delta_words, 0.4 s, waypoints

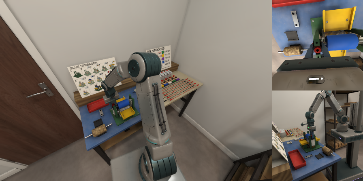R -187 590 478, -1 100 1, 85 0 52, 27. Base. Camera 1543, 0 66 75, 100 0 0

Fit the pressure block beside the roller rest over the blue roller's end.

R down 5 tipaway 0 close 27 B500500500
